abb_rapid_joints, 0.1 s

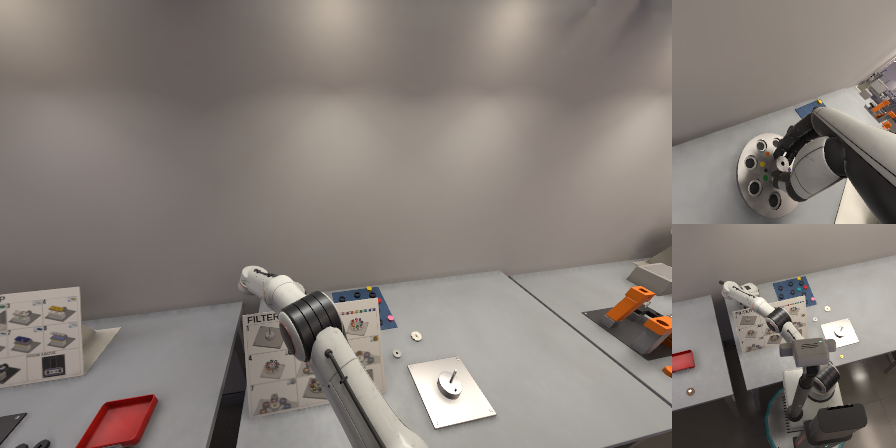R joints -37 61 57 -63 82 85, 723 325 31, -1 -1 -100, 58 -81 0, 17, tips 21 44 176, 34 83 178, 9 82 177, -14 57 87, -30 57 78. Torso joints 573. Base. Camera 34 156 818, 88 -2 -47, -3 -100 0
MoveAbsJ [-36.5,60.6,57.4,-63.5,81.6,84.9], vmax, fine, tool0;
g_MoveTo 17.2;
Set_thumb [21.0,44.0,176.3];
Set_index [33.8,83.1,177.8];
Set_middle [9.0,81.9,177.4];
Set_ring [-13.8,57.0,86.8];
Set_little [-30.0,57.1,78.3];
Set_torso [572.7];
Set_base [0.0,0.0,0.0];

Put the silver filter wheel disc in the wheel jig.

MoveAbsJ [-36.5,60.5,57.4,-63.5,81.7,84.8], vmax, fine, tool0;
g_MoveTo 2.5;
Set_thumb [24.1,71.0,167.3];
Set_index [31.3,69.7,173.2];
Set_middle [8.1,69.5,171.8];
Set_ring [-13.8,58.0,84.0];
Set_little [-29.5,57.8,76.3];
